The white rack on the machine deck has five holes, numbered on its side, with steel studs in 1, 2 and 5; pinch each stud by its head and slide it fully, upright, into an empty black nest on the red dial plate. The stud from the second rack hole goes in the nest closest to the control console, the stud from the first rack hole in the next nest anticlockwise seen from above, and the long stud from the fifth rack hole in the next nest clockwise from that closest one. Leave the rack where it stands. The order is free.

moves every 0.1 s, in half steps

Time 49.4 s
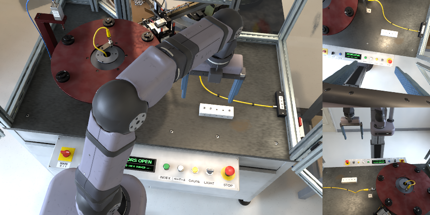C559 R537677362500600500599500488128e484600307

R500500500500500500488
R501502502
R503504505500502500479
R505510509500506500500
R507518514502508499488
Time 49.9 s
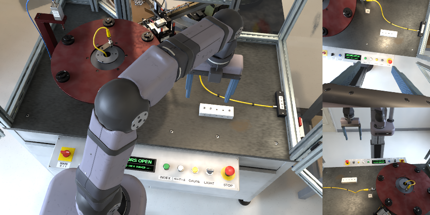C559 R538678363500600500599500485094e485601308

R509524522502508499500
R512528528502512499489
R516534530502514499500
R517538534504516498488
R517542536504516498500
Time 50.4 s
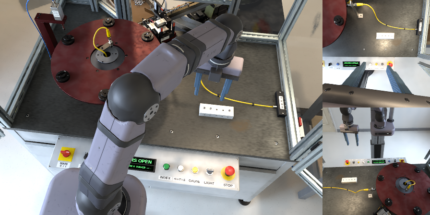C559 R542687372501600502596499473070e490604314

R518548540504518498489
R522552543504520498500
R522556543505520497488
R521558545505520497500
R522562547504520498489
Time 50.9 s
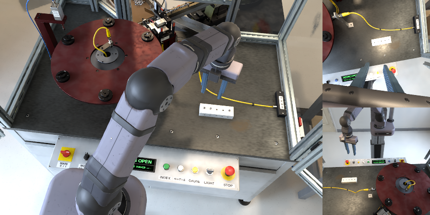C559 R547703384503600505589499455036e496612323

R525564548504520498500
R524568546505522497488
R523568544505520497500
R522568543504518495494
R520570539503518496500
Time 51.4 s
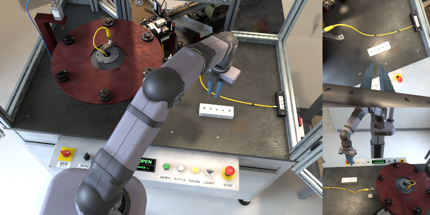C559 R553722396506600507579499439019e503625334

R517574538504518498500
R517572534504516498500
R516570530504512498500
R514568527504510498500
R509566522504510498500
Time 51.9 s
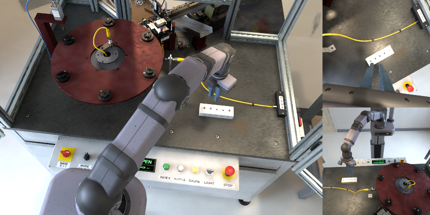C559 R558741404508599508570500429019e508642342

R509560518
R507558514502504499500
R507554510
R505546506
R504538503
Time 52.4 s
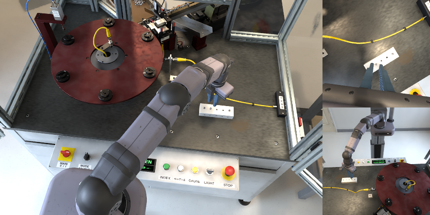C559 R559756407509599508568500427019e510655345

R501532502
R501524502
R501516502
R500508500
hold
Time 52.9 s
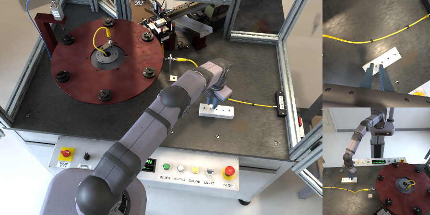C559 R559761407509599508568500427019e511659346

hold
R500500500
R500504500
R500508500
R500510500
R498510501
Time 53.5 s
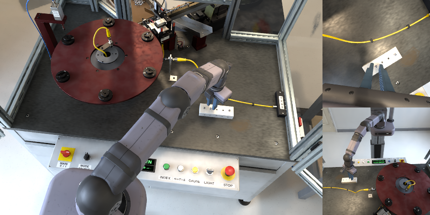C559 R559762407509599508568500427019e511660346

R498510501
R500512500
R500512500
R500510500
R500508500
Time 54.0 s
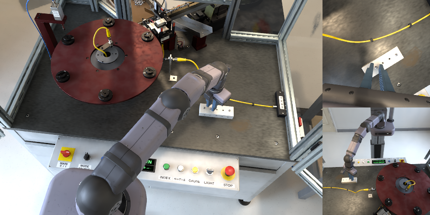C559 R559765408509599508568500427019e511663346

R500508500
R500508500
R500506500
R500504500
R500504500
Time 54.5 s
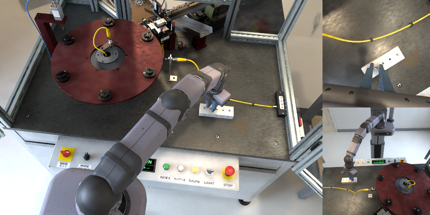C559 R559767407509599508568500427019e511664347

R500504500
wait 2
R500502500
R500504500500500500495
hold
R500504500500500500495
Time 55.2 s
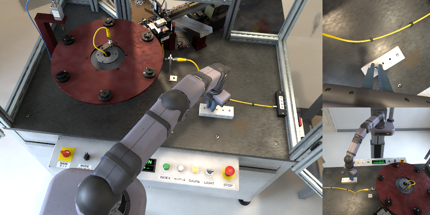C559 R559767407509599508568500427013e511665347

hold
R500504500500500500497
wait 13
R500502500
R500498500
R500494500
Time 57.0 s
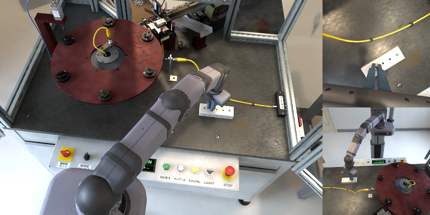C559 R559767407509599508568500427008e511664347

R500488500
R500484500
R500482500
R500476500
R500470500
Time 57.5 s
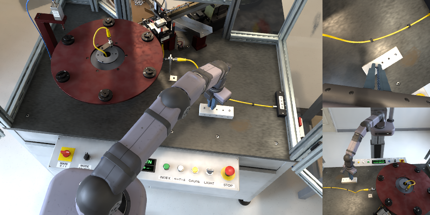C559 R559763407509599509568500427008e511660346

R497466499
R497460499
R496456500
R491452500
R481448498
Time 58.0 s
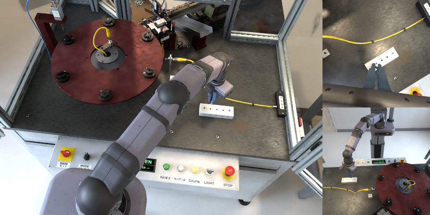C559 R558753407509599509568500427008e509651345

R474444498498498501500
R467446497
R459448499
R449448497500498500500
R442450496
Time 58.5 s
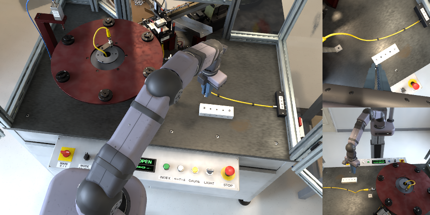C559 R549738407509599508569500428008e502635342

R433454496500498500500
R428458496498496501500
R424462496
R418464497499496503500
R415470496
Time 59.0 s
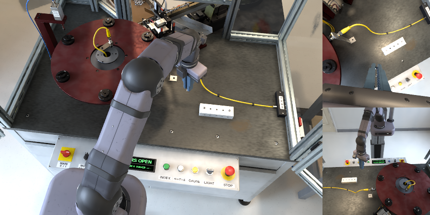C559 R528725406509599509571500430008e491621338

R412474496500496500500
R412478496500496500500
R412480496498496501500
R413484497498496501500
R414486499499496503500
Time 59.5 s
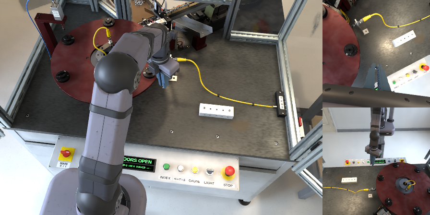C559 R506719405509599509574500432008e479612333

R414488499501496502500
R416492498500496500500
R418496497498496501500
R422496497499496503500
R425500498501496502500
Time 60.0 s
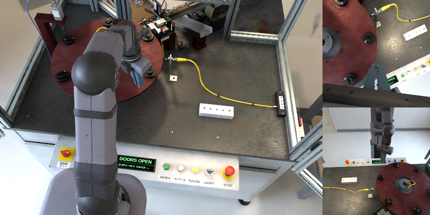C559 R480717404508599509576500435008e469609331

R428502499500496500500
R432502499498496501500
R437504501
R444506500501498502500
R448508500501496502500
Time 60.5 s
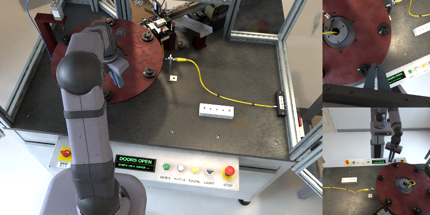C559 R464717404508599509578500437008e462609331

R453508500500496500500
R460508500500498500500
R467510501501498502500
R471510501
R476510501500498500500
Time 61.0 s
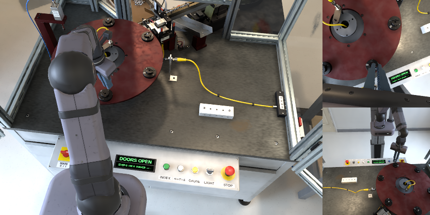C559 R452720404507599510580500439008e458610332

R481508503
R487508502
R491506500
R493504499
R496504500
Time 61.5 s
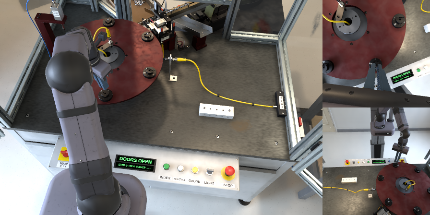C559 R448722404507599510580500440008e456612333

hold
hold
hold
R500502500
R500506500
R500508500
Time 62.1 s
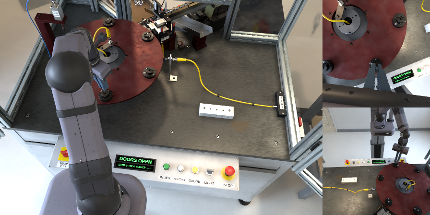C559 R448723404507599510580500440008e456612334

R500510500
R499510498
R499510498
R500510500
R501510502
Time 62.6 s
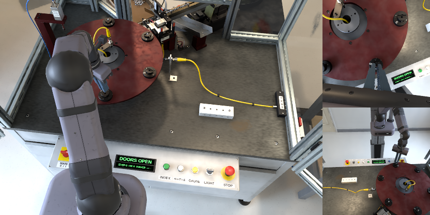C559 R448726404507599510580500440008e455613335

R501510502
R500508500
hold
R500502500
R500502500
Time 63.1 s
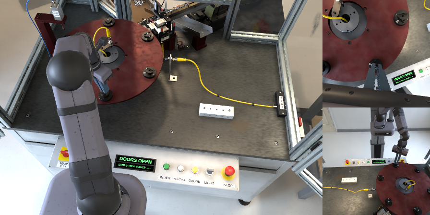C559 R448727404507599510580500440008e455613336

R500502500
hold
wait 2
R500502500
R500504500
R500504500
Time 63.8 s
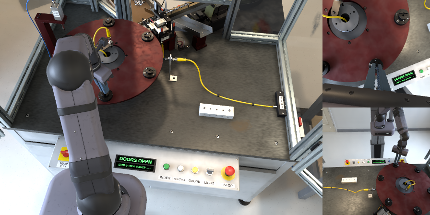C559 R448728404507599510580500440008e455614336

R500504500
hold
R500504500
R500504500
R500504500
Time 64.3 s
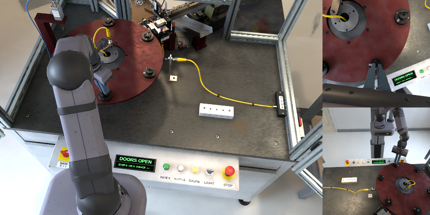C559 R448729404507599510580500440008e455614336

R500504500
R500504500
R500504500
hold
R500502500
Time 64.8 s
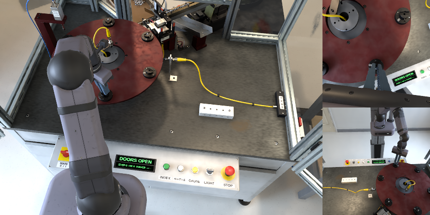C559 R448730404507599510580500440008e455614337

R500502500
R500504500
hold
hold
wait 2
R500500500500500500503
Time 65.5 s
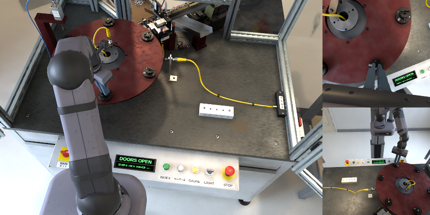C559 R448731404507599510580500440008e455615337

hold
R500500500500500500507
hold
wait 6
R500498500
R500494500
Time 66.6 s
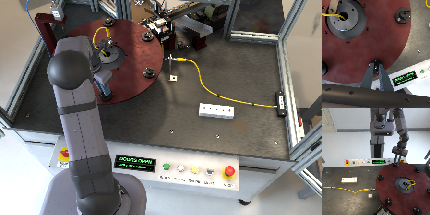C559 R448731404507599510580500440018e455615337

R500490500
R502488499
R504484498
R508480498
R518478500
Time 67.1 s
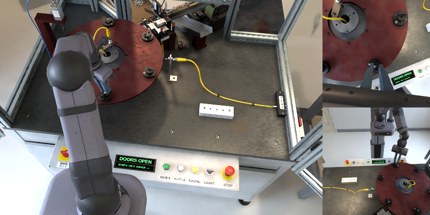C559 R449726404507599510580500440018e456613335

R527480500
R534482501
R541482501
R550486501
R557488502
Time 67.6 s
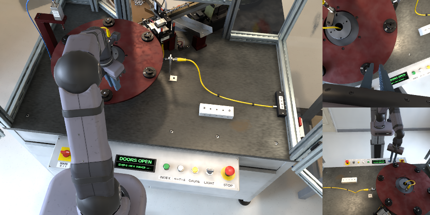C559 R459722404507599510580500440018e461610333

R564488503
R569490503
R573492503
R578496503
R584498502
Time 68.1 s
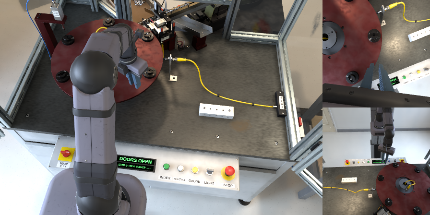C559 R481719405507599510580500440018e469610332

R587500503
R590504505
R592510504
R594514503
R594516503
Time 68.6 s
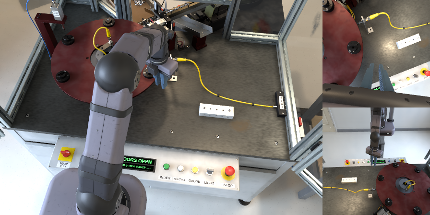C559 R506721406507599510580500440018e480614335

R592520504
R590526505
R589530506
R586534505
R581540504
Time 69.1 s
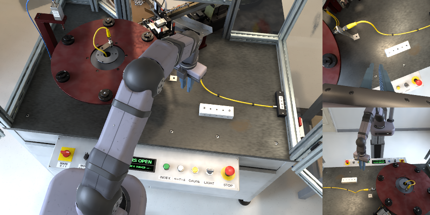C559 R531729407507599509580500440018e492624340

R574546505
R568550506
R560552503
R549556504
R540558504
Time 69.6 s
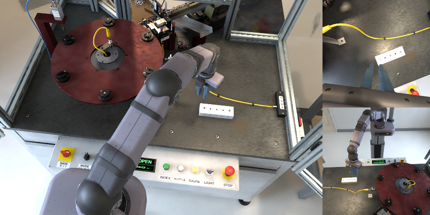C559 R547744408507599509580500440018e503639344

R530556502
R523556502
R516552501
R509548500
R504542500
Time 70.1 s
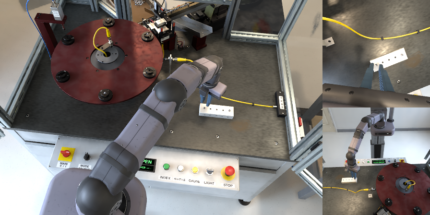C559 R552759408507599510580500440018e508652346

R503536501
R501530502
R500524500
R500518500
R500516500
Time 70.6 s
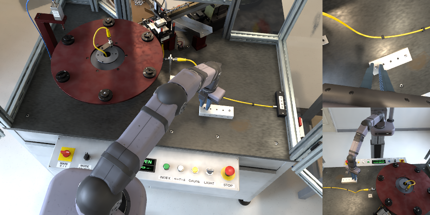C559 R552766408507599510580500440018e508657347

R500510500
R500506500
hold
R500502500
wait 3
R500502500
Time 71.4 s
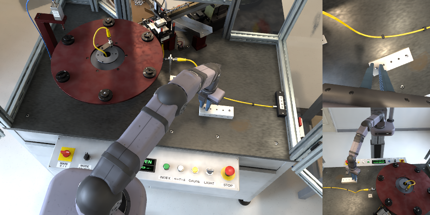C559 R552767409507599510580500440018e508659348

R502502499500500500495
R502502499
R500500500500500500496
hold
R500502500500500500497
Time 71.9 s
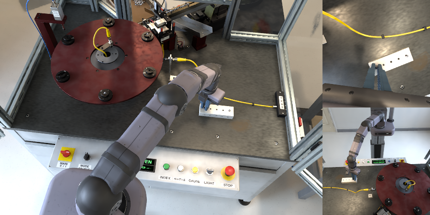C559 R552767408507599510580500440009e509659348

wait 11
R500500500
hold
R500498500
R500496500
R500490500
